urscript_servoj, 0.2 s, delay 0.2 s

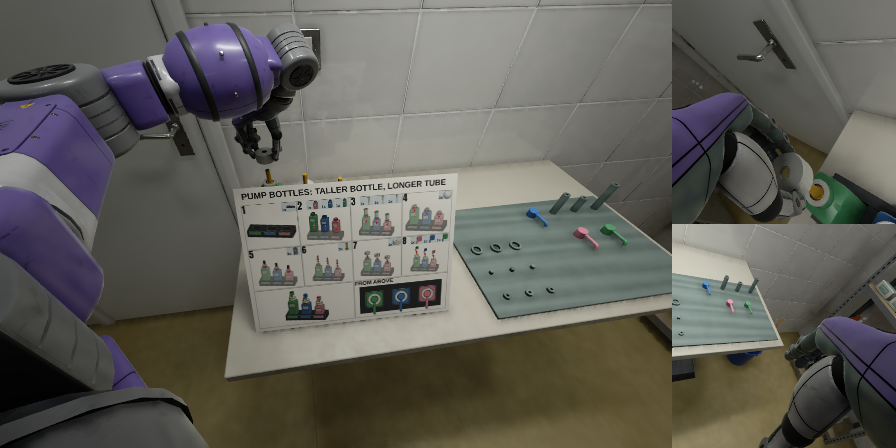R joints 95 84 -39 109 -96 89 -157, 439 -400 408, 0 0 -100, 100 0 0, 96, tips 15 -12 123, 21 106 124, 4 106 125, -13 107 122. L joints 106 68 -81 91 57 -114 119, 456 495 248, -1 -1 -100, 27 -96 1, 36, tips 15 -21 124, 24 -72 126, 6 -71 125, -11 -43 56. Torso joints 469. Base. Head 37 46. Camera 132 49 559, 56 42 -72, 60 -80 0
servoj([1.6526, 1.4615, -0.6889, 1.9054, -1.6707, 1.5512, -2.7384]) # right
rq_move(0) # right
set_thumb([0.015, -0.012, 0.123]) # right
set_index([0.021, 0.106, 0.124]) # right
set_middle([0.004, 0.106, 0.125]) # right
set_ring([-0.013, 0.107, 0.122]) # right
servoj([1.8422, 1.1947, -1.4166, 1.5801, 0.9946, -1.9976, 2.0851]) # left
rq_move(161) # left
set_thumb([0.015, -0.021, 0.124]) # left
set_index([0.024, -0.072, 0.126]) # left
set_middle([0.006, -0.071, 0.125]) # left
set_ring([-0.011, -0.043, 0.056]) # left
set_torso([0.469])
set_base([0.000, 0.000, 0.0000])
set_head([0.6479, 0.7967])

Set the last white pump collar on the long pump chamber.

servoj([1.7828, 1.1979, -1.4291, 1.5914, 0.9770, -1.9465, 2.1280]) # left
rq_move(200) # left
set_thumb([0.017, -0.036, 0.121]) # left
set_index([0.023, -0.064, 0.124]) # left
set_middle([0.006, -0.065, 0.123]) # left
